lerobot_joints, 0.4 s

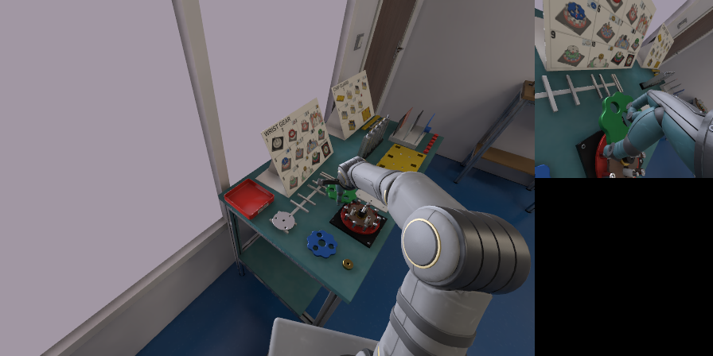R joints 11 22 20 101 -36 29 39, 565 33 932, -4 -4 -100, 99 -12 -3, 58, tips 10 2 104, 17 35 54, 2 111 100. Torso joints 505. Base. Camera 21 176 1482, 72 15 -68, 20 -98 0
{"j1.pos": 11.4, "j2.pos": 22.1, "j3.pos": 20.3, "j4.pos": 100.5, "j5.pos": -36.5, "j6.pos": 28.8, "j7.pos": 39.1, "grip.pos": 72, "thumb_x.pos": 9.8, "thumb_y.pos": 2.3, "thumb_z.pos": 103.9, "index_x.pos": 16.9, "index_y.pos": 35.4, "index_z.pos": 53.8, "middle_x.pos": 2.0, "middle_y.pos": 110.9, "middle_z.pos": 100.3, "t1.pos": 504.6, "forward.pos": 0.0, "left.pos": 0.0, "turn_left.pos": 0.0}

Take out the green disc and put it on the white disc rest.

{"j1.pos": -6.4, "j2.pos": 32.2, "j3.pos": 13.9, "j4.pos": 93.2, "j5.pos": -48.1, "j6.pos": 30.5, "j7.pos": 58.8, "grip.pos": 54, "thumb_x.pos": 9.3, "thumb_y.pos": 17.8, "thumb_z.pos": 103.3, "index_x.pos": 16.8, "index_y.pos": 35.1, "index_z.pos": 53.9, "middle_x.pos": 2.5, "middle_y.pos": 98.7, "middle_z.pos": 106.1, "t1.pos": 504.7, "forward.pos": 0.0, "left.pos": 0.0, "turn_left.pos": 0.0}
